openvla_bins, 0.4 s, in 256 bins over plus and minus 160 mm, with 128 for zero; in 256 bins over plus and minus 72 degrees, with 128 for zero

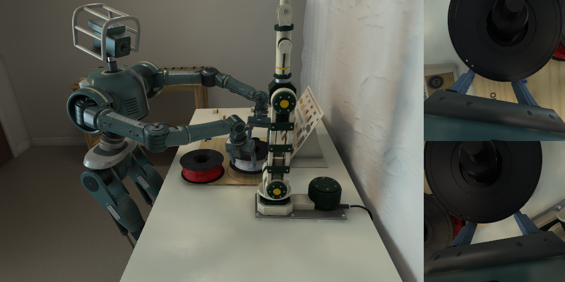R 134 90 1353, 22 73 65, 90 11 -43, 81. L 218 7 1511, -6 99 13, -90 -10 43, 80. Base. Camera 786, -6 -90 -44

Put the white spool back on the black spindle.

128 144 136 128 128 128 185 128 144 136 128 128 128 184 128 128 128
